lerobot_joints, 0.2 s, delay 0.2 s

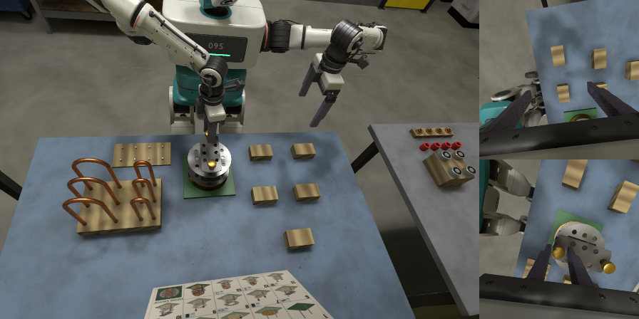R joints 138 9 -124 107 135 -62 149, 369 -23 184, 0 0 -100, 98 21 0, 37. L joints 130 69 -96 119 118 -109 -34, 330 308 281, 0 0 -100, 100 4 0, 128. Torso joints 326. Base. Camera 898 -77 872, -52 18 -84, 11 98 15
{"right_j1.pos": 137.6, "right_j2.pos": 9.2, "right_j3.pos": -123.6, "right_j4.pos": 106.5, "right_j5.pos": 134.6, "right_j6.pos": -62.0, "right_j7.pos": 148.9, "right_grip.pos": 29, "left_j1.pos": 129.5, "left_j2.pos": 69.2, "left_j3.pos": -96.4, "left_j4.pos": 119.0, "left_j5.pos": 118.0, "left_j6.pos": -109.5, "left_j7.pos": -34.1, "left_grip.pos": 100, "t1.pos": 326.1, "forward.pos": 0.0, "left.pos": 0.0, "turn_left.pos": 0.0}

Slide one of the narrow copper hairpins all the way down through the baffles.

{"right_j1.pos": 136.1, "right_j2.pos": 19.6, "right_j3.pos": -122.1, "right_j4.pos": 108.3, "right_j5.pos": 129.4, "right_j6.pos": -68.3, "right_j7.pos": 128.5, "right_grip.pos": 29, "left_j1.pos": 129.5, "left_j2.pos": 69.1, "left_j3.pos": -96.4, "left_j4.pos": 118.9, "left_j5.pos": 118.0, "left_j6.pos": -109.5, "left_j7.pos": -34.1, "left_grip.pos": 100, "t1.pos": 326.1, "forward.pos": 0.0, "left.pos": -0.1, "turn_left.pos": 0.0}
